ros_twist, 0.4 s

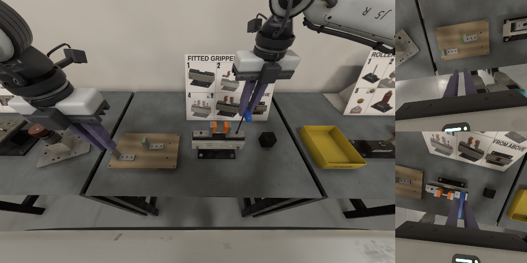R 449 -150 1077, 0 0 -100, 6 -100 0, 15. L 334 246 1058, 0 0 -100, -1 -100 0, 16. Base. Head 0 52. Camera 145 0 1362, 62 0 -79, 0 -100 0

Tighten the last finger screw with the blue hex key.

right_twist: {linear: {x: 0.000, y: -0.001, z: -0.001}, angular: {x: 0.00, y: 0.00, z: 0.82}}
right_gripper: {position: 0.005}
left_twist: {linear: {x: 0.000, y: 0.000, z: 0.000}, angular: {x: 0.00, y: 0.00, z: 0.00}}
left_gripper: {position: 0.016}
cmd_vel: {linear: {x: 0.000, y: 0.000}, angular: {z: 0.000}}
head: {pan: 0.00, tilt: 0.00}
